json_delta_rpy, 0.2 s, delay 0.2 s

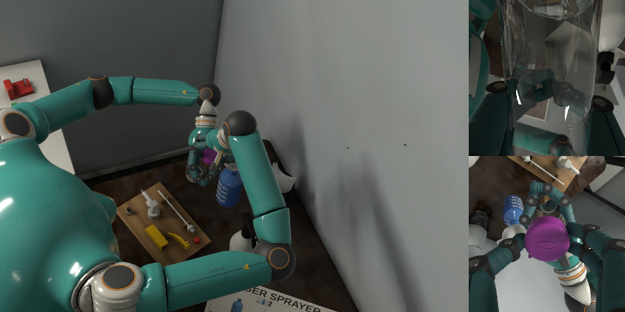R 473 -15 1039, 5 35 -94, -60 76 25, 42, tips 0 -31 146, 12 29 146, -12 28 146. L 447 -19 935, -52 -66 -54, 84 -53 -14, 0, tips 0 4 141, 12 0 143, -12 1 143. Base. Camera -138 -643 2300, 42 39 -82, 78 -62 11

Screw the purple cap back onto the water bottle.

{"right": {"position": {"x": -0.2, "y": -0.4, "z": -0.3}, "rotation": {"roll": 0.0, "pitch": 7.0, "yaw": -18.4}, "grip": 0.21}}
